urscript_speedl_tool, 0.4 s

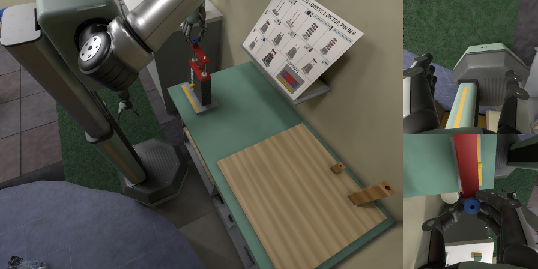R -22 545 839, -3 100 -2, -91 -4 -41, 27, tips 0 -21 145, 23 18 146, 0 24 147, -23 18 146. L -550 1230 893, -10 98 -18, 97 13 18, 126, tips 0 76 145, 23 -74 147, 0 -74 147, -23 -74 147. Base. Camera 1701, 2 86 51, 100 -2 0

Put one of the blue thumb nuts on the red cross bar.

speedl(in_tool([0.006, -0.001, -0.001, -0.01, -0.07, 2.16]), a=5) # right
rq_move(230) # right
set_thumb([0.000, -0.004, 0.000]) # right
set_index([0.000, 0.000, 0.000]) # right
set_middle([0.000, 0.000, 0.000]) # right
set_ring([0.000, 0.000, 0.000]) # right
speedl(in_tool([0.000, 0.000, 0.000, 0.00, 0.00, 0.00]), a=5) # left
rq_move(0) # left
set_thumb([0.000, 0.000, 0.000]) # left
set_index([0.000, 0.000, 0.000]) # left
set_middle([0.000, 0.000, 0.000]) # left
set_ring([0.000, 0.000, 0.000]) # left
set_base([0.000, 0.000, 0.000])
